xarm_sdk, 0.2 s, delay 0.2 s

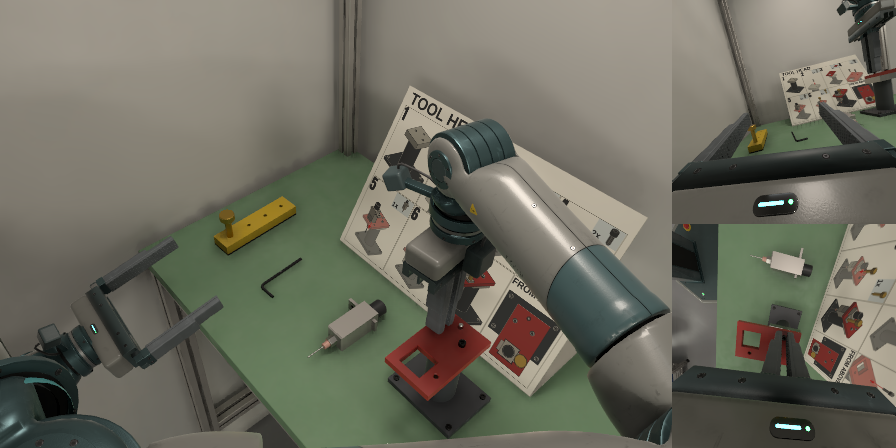R 536 -273 153, 0 0 -100, 99 -14 0, 9. L 422 87 99, 93 -28 23, -27 -96 -10, 128. Base. Camera 58 -461 788, 58 44 -69, 60 -80 0
right.set_servo_cartesian([536.2, -273.0, 152.7, -179.9, -0.1, 81.8])
right.set_gripper_position(58)
left.set_servo_cartesian([421.5, 86.6, 98.6, -22.4, -75.5, -173.8])
left.set_gripper_position(850)
base.move(0.0, 0.0, 0.0)

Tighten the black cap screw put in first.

right.set_servo_cartesian([535.2, -273.1, 152.6, -179.6, 0.1, 79.5])
right.set_gripper_position(0)
left.set_servo_cartesian([421.4, 86.5, 98.6, -22.1, -75.5, -174.0])
base.move(0.1, 0.0, 0.0)
